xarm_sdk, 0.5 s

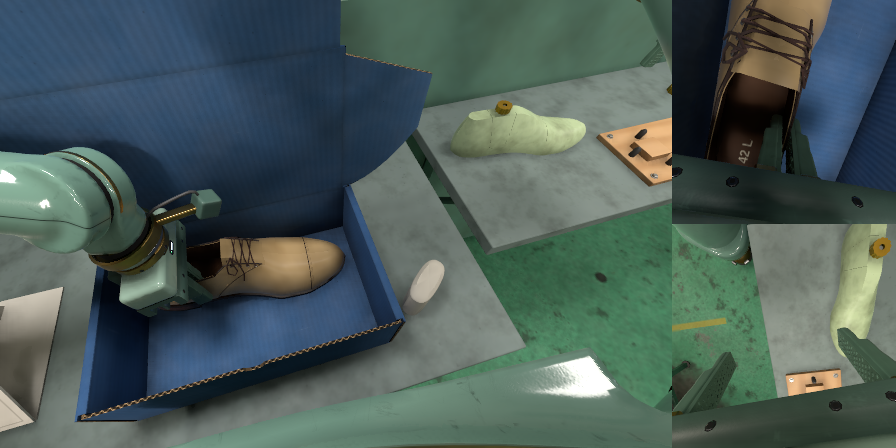R 425 -556 239, -4 17 -98, 99 16 -1, 110. L 335 140 66, -6 -17 -98, -99 -12 9, 6. Base. Head -12 57. Camera 147 -14 481, 53 -11 -84, -20 -98 0
right.set_servo_cartesian([424.5, -556.2, 239.3, -179.5, -10.1, 99.1])
right.set_gripper_position(850)
left.set_servo_cartesian([335.3, 139.9, 65.9, 175.1, -9.2, -82.2])
left.set_gripper_position(48)
base.move(0.0, 0.0, 0.0)
head.move(-11.6, 57.3)

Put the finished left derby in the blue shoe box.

right.set_servo_cartesian([423.9, -556.0, 240.8, -179.5, -10.0, 99.1])
left.set_servo_cartesian([335.6, 141.1, 54.8, 175.4, -8.2, -82.2])
left.set_gripper_position(0)
base.move(0.3, -0.2, 0.0)
head.move(-11.7, 57.2)
